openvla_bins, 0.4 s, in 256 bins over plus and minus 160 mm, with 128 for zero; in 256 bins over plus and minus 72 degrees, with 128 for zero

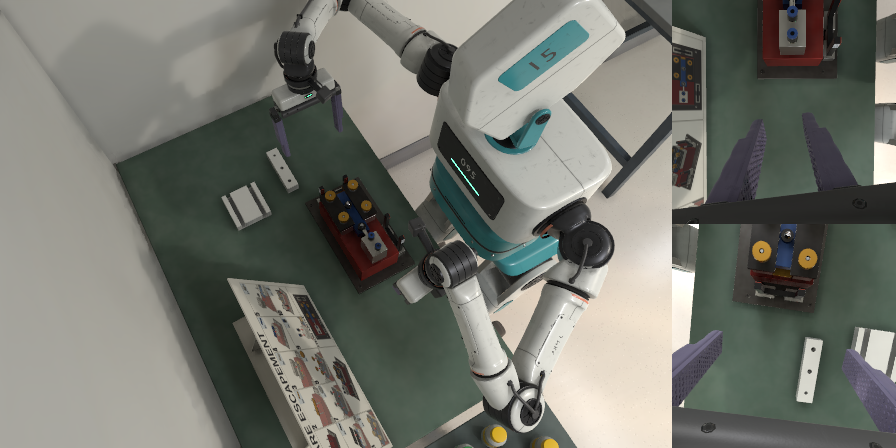R -55 -203 1300, 9 55 83, -87 44 -20, 128. L 149 118 1140, -16 21 97, 80 -55 25, 40. Base. Camera 2118, -1 -42 -91

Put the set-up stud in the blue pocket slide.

112 106 136 125 130 127 255 128 128 128 128 128 128 79 128 128 128
